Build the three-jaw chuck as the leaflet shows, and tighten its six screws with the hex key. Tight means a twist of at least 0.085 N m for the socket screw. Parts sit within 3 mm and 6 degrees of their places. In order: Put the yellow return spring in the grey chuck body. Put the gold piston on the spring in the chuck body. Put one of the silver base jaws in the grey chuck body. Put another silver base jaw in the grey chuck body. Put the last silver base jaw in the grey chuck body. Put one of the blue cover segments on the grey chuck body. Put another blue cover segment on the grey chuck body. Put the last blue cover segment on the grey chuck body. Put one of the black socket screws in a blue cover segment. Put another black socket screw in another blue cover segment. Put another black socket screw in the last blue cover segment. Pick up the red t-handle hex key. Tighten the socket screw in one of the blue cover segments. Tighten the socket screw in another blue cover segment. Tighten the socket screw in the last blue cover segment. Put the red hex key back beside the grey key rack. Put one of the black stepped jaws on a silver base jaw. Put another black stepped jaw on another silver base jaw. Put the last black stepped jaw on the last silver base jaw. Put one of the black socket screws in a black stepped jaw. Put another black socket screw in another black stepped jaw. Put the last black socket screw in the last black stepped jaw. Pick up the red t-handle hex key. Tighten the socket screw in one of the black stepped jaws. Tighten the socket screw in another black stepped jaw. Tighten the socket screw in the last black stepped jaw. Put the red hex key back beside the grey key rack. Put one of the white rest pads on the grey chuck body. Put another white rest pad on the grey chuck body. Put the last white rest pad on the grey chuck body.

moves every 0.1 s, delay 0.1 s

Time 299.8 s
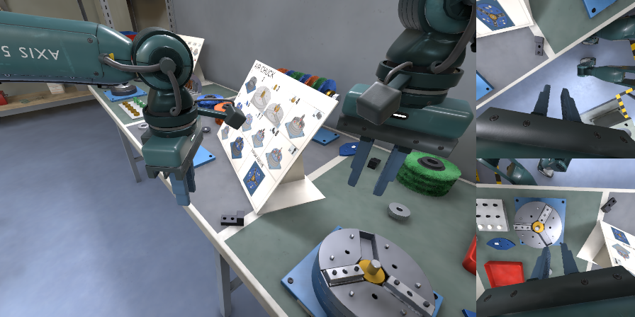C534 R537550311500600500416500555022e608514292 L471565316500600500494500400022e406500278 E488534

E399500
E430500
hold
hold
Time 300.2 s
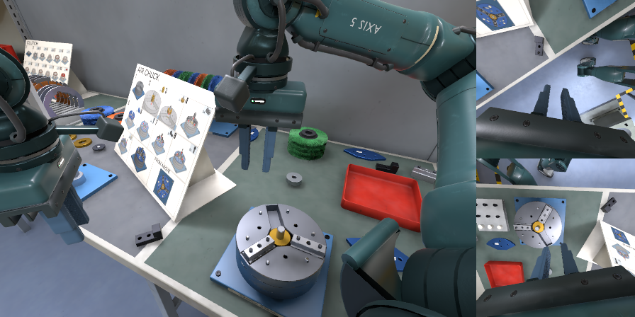C534 R502550320500600500402500518022e574514330 L438565299500600500534500406022e393500239 E465534

hold
hold
hold
hold
R504500510500504500512
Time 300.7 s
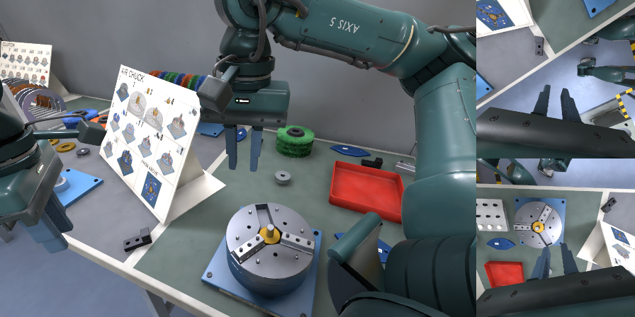C534 R499550320500600500401500515022e571514333 L436565297500600500537500407022e393500235 E463534

R510500521500508500500
R516500535500513500500
R520500545500518500500
R524500552500521500500
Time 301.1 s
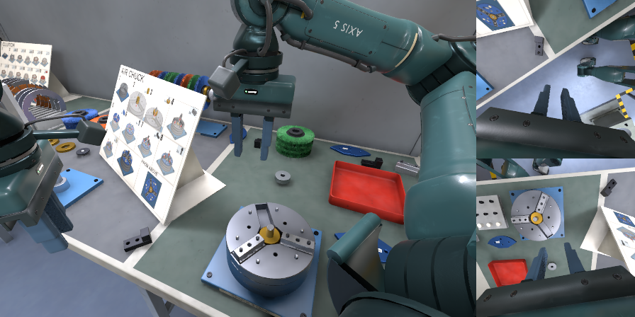C534 R504550331500600500404500528034e574518332 L436565297500600500537500407022e393500235 E463534

R526500554500522500500
R529501555500523500500e513508494
R532502554500523500500e512506494
R536504551501524500500
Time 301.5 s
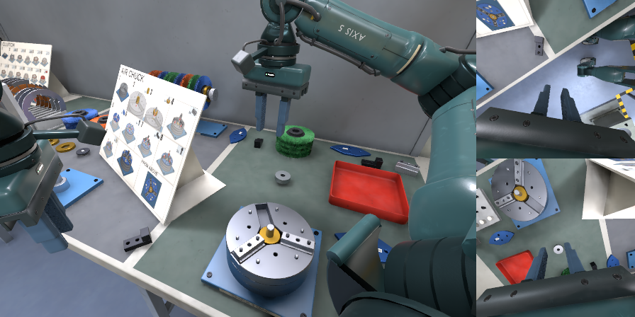C534 R515551354500600499418501558034e581523330 L436565297500600500537500407022e393500235 E463534

R540506548501524500500
R543508543501524500500
R547509539501523500500
R550510535500523500500
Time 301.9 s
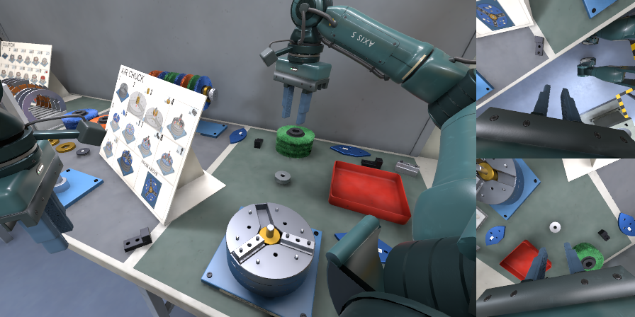C534 R533554373499600499443500582034e585527328 L436565297500600500537500407022e393500235 E463534

R552511531500523500500
R554514526501523499500
R556515521501523499500
R558517516501524500500
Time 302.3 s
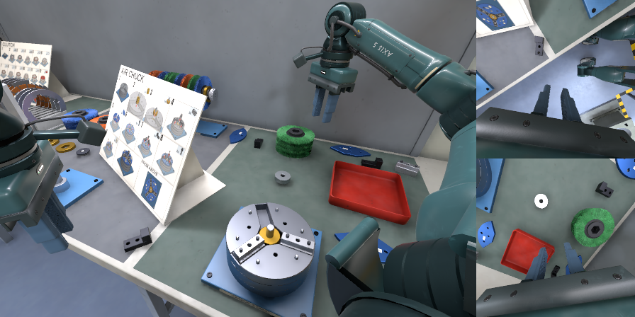C534 R555559385500600499473501596034e590531325 L436565297500600500537500407022e393500235 E463534

R558518511500524500500
R558520506500524500500
R557521501500523500500
R558523496500523500500
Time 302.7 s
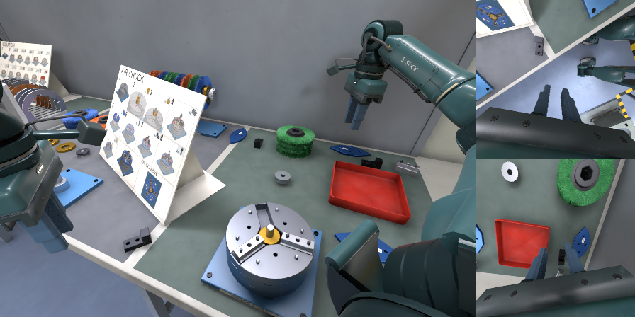C534 R580567388499600499507501600034e595536320 L436565297500600500537500407022e393500235 E463534

R557523491500523499500
R556523488501523499500e514516481
R555523487501522500500e511517482
R551522487500520500500
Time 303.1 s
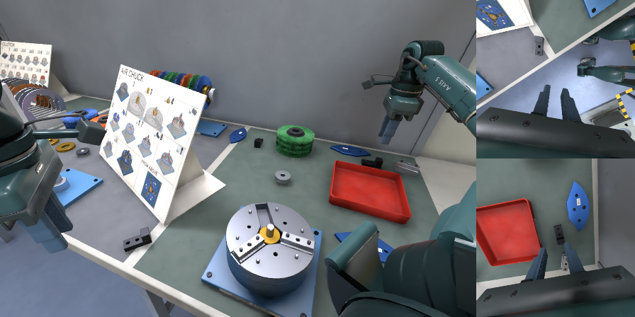C534 R607577383500600500544500590034e603543311 L436564297500600500537500407022e393500235 E463534

R545520489500518500500
R535516491500514499500
R523510494500510499500
R511504497500505500500
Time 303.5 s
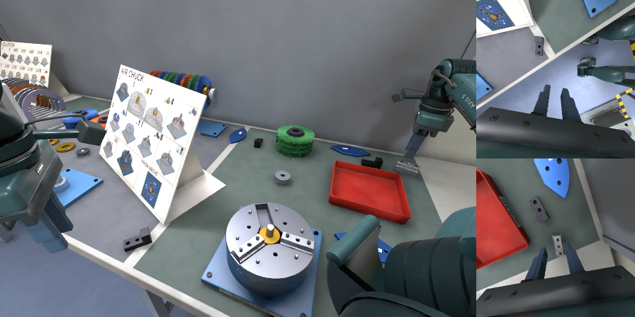C534 R621584379500600500560500580034e605545308 L436565297500600500537500407022e393500235 E463534

hold
R500500500
hold
R500501500
R501507500
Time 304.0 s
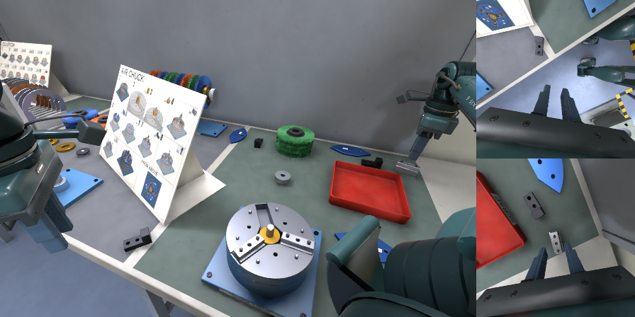C534 R623585379500600500563500578034e605546307 L436565297500600500537500407022e393500235 E463534

R501514500499499499500
R501517501
R501515501
R500513500
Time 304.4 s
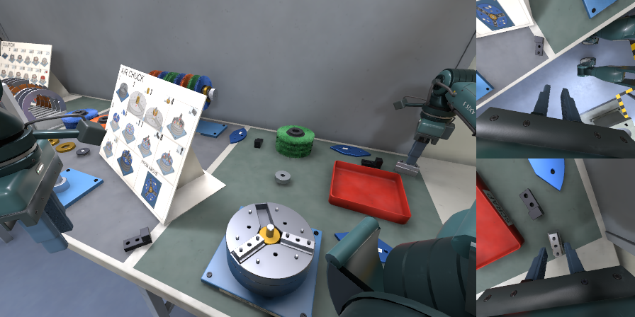C534 R624590379501600499562500578034e605546307 L436565297500600500537500407022e393500235 E463534

R500512500
R500507500
hold
R500500500
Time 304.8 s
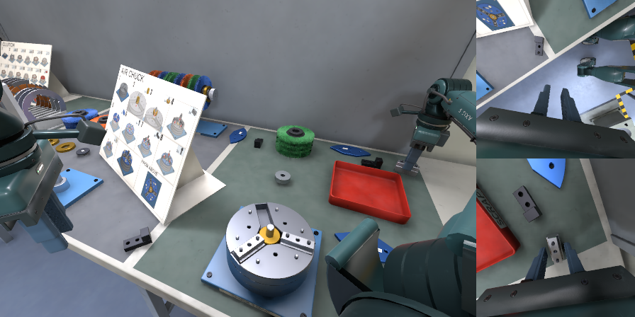C534 R624594379501600499562500578034e606546306 L436565297500600500537500407022e393500235 E463534

hold
R500500500500500500466
hold
hold
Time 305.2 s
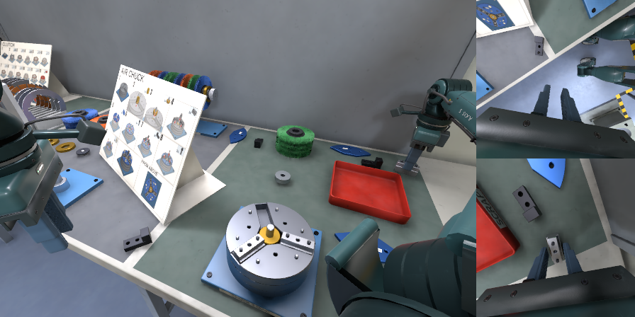C534 R624594379501600499562500578025e606546306 L436565297500600500537500407022e393500235 E463534

hold
hold
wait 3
R500494500
R499487500
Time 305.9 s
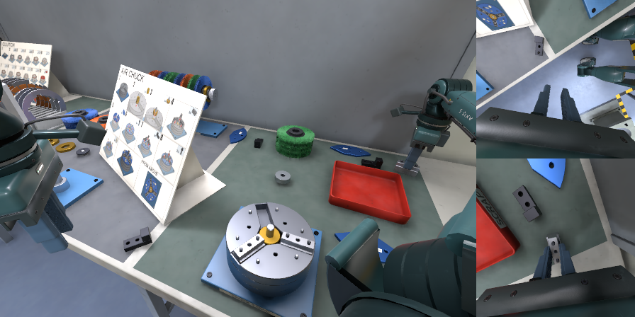C534 R624593379501600499562500578016e606546306 L436565297500600500537500407022e393500235 E463534

R492476500500501500500
R483469499500503500500e498502502
R465472499500506500500
R449480499500509500500
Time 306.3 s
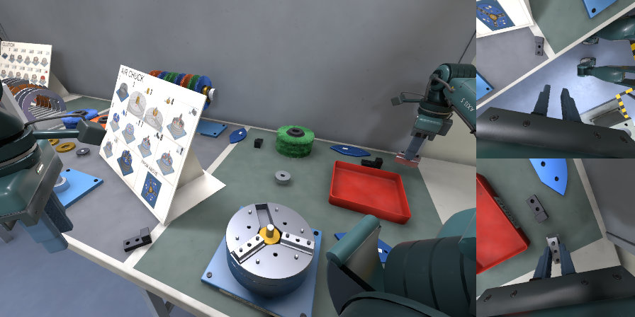C534 R619584379501600499565500576016e605546307 L436565297500600500537500407022e393500235 E463534

R441485498500510500500
R439486496500510501500
R439487492499510501500
R438487489499511501500
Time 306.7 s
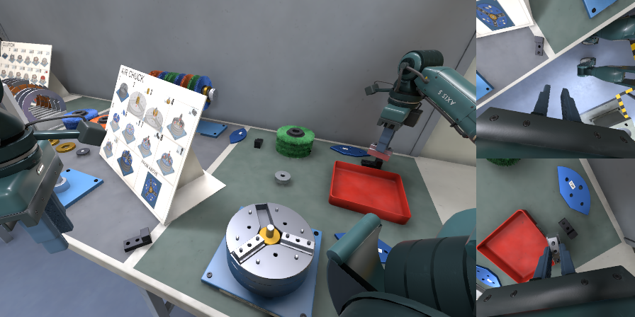C534 R595578378501600500575499567016e605547307 L436565297500600500537500407022e393500235 E463534

R439488485499511501500
R441489482499510500500
R441490478500510500500
R443491476500511501500
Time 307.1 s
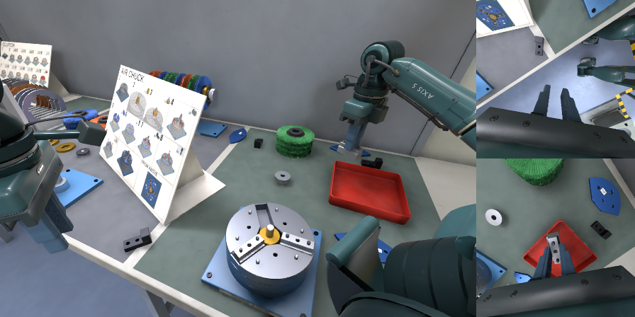C534 R569573372501600500584499554016e604544310 L436565297500600500537500407022e393500235 E463534

R445492473499511501500
R446493470499510501500
R446494466499510501500
R448495463499511501500
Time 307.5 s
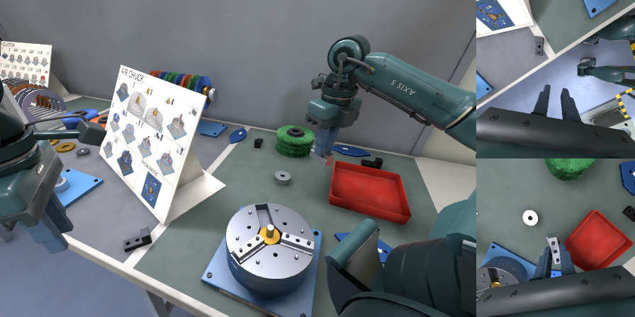C534 R546570360501600500591499541016e601540314 L436565297500600500537500407022e393500235 E463534

R450497460499511500500
R453499458499511500500
R456500455499511501500e483482514
R459501453499510501500
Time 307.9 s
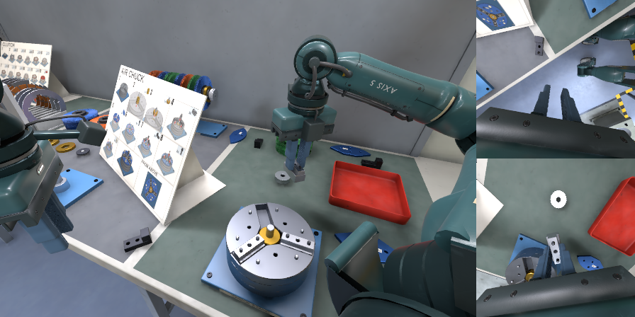C534 R524570341501600500597500524016e594534322 L436565297500600500537500407022e393500235 E463534

R463502455500510500500
R468505460499509500500
R478509474499506501500
R488513486
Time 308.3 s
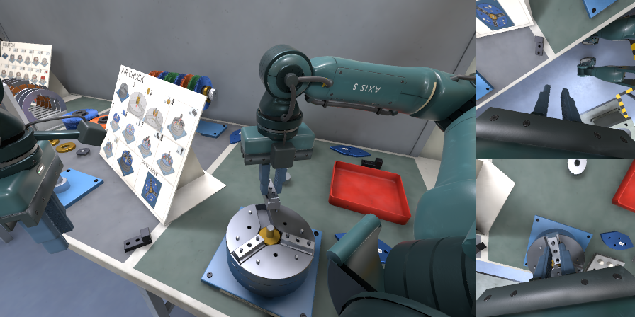C534 R512571326501600500599499513016e587528327 L436565297500600500537500407022e393500235 E463534

R495510494
hold
hold
hold
hold
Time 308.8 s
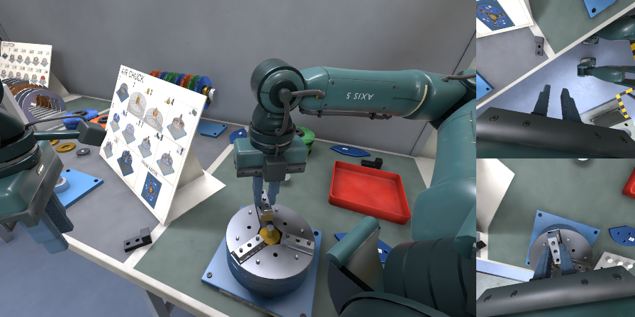C534 R509574324500600500599500512016e584527328 L436565297500600500537500407022e393500235 E463534

R500501499
R501503499500501499500
R501505499
R500505499
R500504499
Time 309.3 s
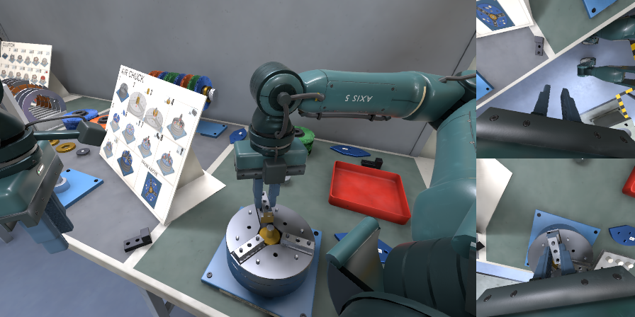C534 R510576324501600500599499511016e584527329 L436565297500600500537500407022e393500235 E463534

R500504500
R500505500
R500505500
R500505500
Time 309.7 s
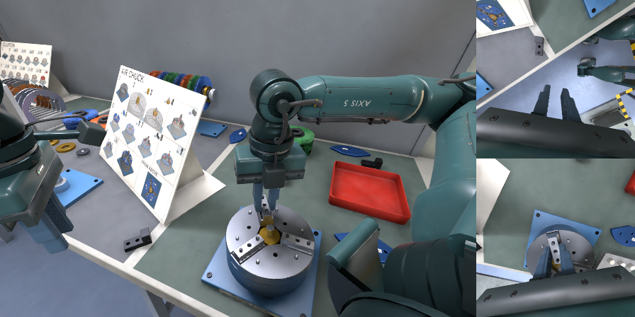C534 R510578324501600500599499512016e584528329 L436565297500600500537500407022e393500235 E463534

R500504500
R500504500
R499504500
R499505500
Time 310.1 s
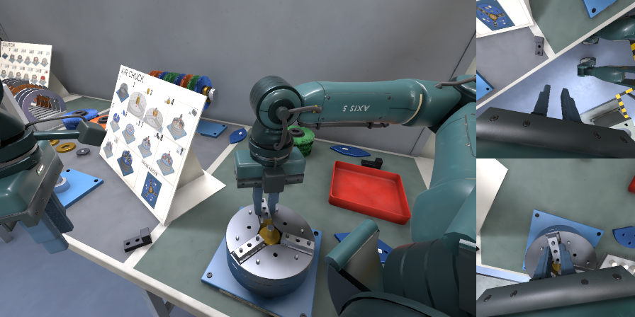C534 R510581324501600500599499512016e584529329 L436565297500600500537500407022e393500235 E463534

R499504500
R500502500
hold
hold
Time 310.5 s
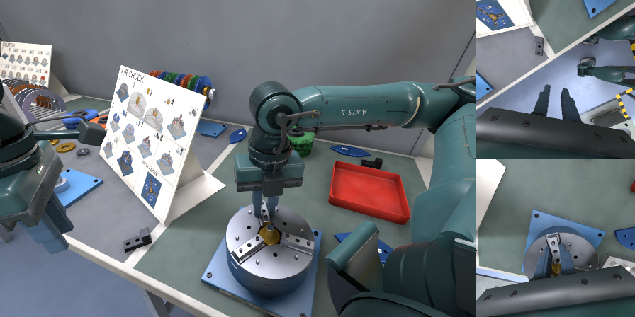C534 R510582324501600500599499512016e585529329 L436565297500600500537500407022e393500235 E463534

R500499500
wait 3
R500500500500500500510
R500500500500500500506
hold
